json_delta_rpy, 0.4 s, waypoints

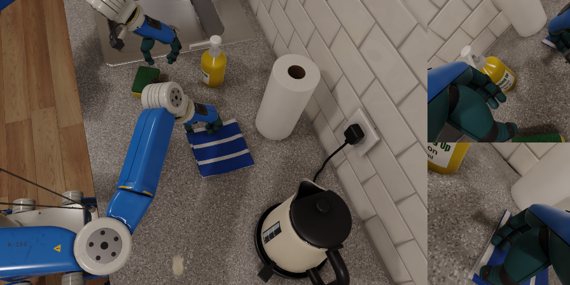R 639 54 18, -5 0 -100, 100 8 -5, 34, tips 15 22 124, 21 71 125, 4 71 125. L 559 220 129, -4 -1 -100, -100 -8 4, 34, tips 15 -22 124, 21 -71 125, 4 -72 125. Base. Camera 528 -405 829, 15 45 -88, 98 -20 7

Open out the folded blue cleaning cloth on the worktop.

{"right": {"position": {"x": -1.2, "y": -0.3, "z": -2.5}, "rotation": {"roll": -0.3, "pitch": 0.8, "yaw": 0.0}, "grip": 0.37, "thumb": {"thumb_x": 0.2, "thumb_y": -0.1, "thumb_z": 0.0}, "index": {"index_x": 0.5, "index_y": 2.2, "index_z": 0.7}, "middle": {"middle_x": 0.0, "middle_y": 0.8, "middle_z": -0.4}}, "left": {"position": {"x": 2.2, "y": -0.8, "z": -1.6}, "rotation": {"roll": 0.0, "pitch": 0.1, "yaw": 0.0}, "grip": 0.35, "thumb": {"thumb_x": 0.1, "thumb_y": -0.1, "thumb_z": 0.0}, "index": {"index_x": 0.0, "index_y": 0.4, "index_z": 0.1}, "middle": {"middle_x": 0.0, "middle_y": -0.1, "middle_z": 0.0}}, "base": {"forward": 0.0, "left": 0.1, "turn_left": 0.0}}
